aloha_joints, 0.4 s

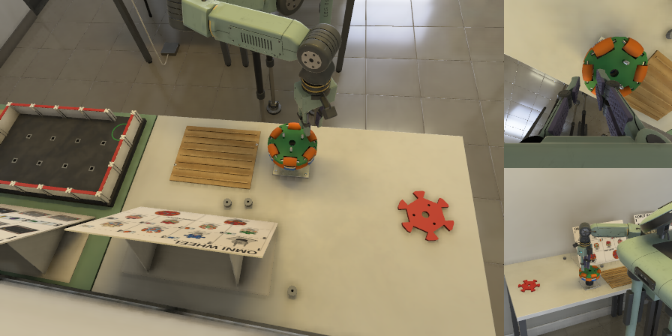R joints 42 111 -81 109 -67 91 39, 654 130 158, 0 0 -100, 51 -86 0, 27. Torso joints 614. Base. Camera 1153 135 838, -45 -18 -88, -17 98 -12
[0.725, 1.943, -1.411, 1.906, -1.169, 1.593, 0.685, 0.23, 0.614, 0.000, 0.000, 0.000]

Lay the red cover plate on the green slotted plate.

[0.723, 1.943, -1.411, 1.902, -1.167, 1.597, 0.683, 0.22, 0.614, 0.001, 0.000, 0.000]
